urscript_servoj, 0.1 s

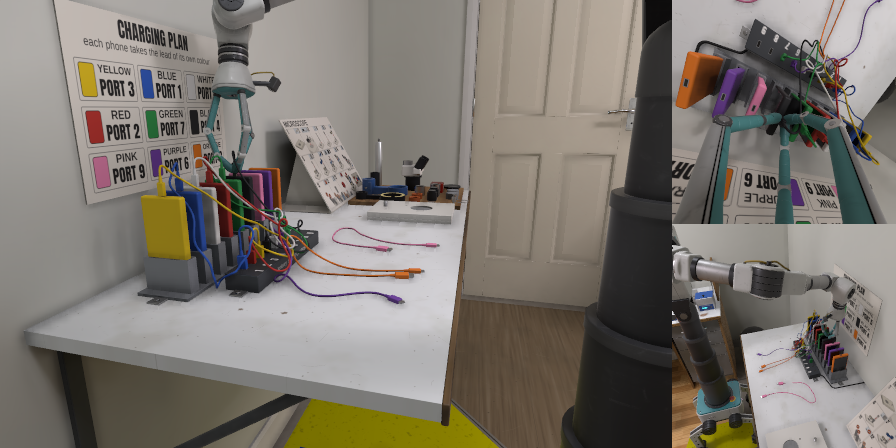R joints 83 33 -105 66 105 -67 -58, 678 -215 180, -5 21 -98, 5 98 21, 0, tips 0 -10 196, 3 3 198, -3 3 198. Torso joints 514. Base. Camera 214 562 286, 30 -92 -25, -95 -30 -2
servoj([1.4500, 0.5677, -1.8265, 1.1477, 1.8343, -1.1639, -1.0198])
rq_move(255)
set_thumb([0.000, -0.010, 0.196])
set_index([0.003, 0.003, 0.198])
set_middle([-0.003, 0.003, 0.198])
set_torso([0.514])
set_base([0.000, 0.000, 0.0000])

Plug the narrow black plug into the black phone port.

servoj([1.4341, 0.5549, -1.8075, 1.1022, 1.8587, -1.1863, -1.0867])
rq_move(157)
set_thumb([0.000, 0.024, 0.180])
set_index([-0.042, -0.024, 0.166])
set_middle([0.042, -0.024, 0.166])
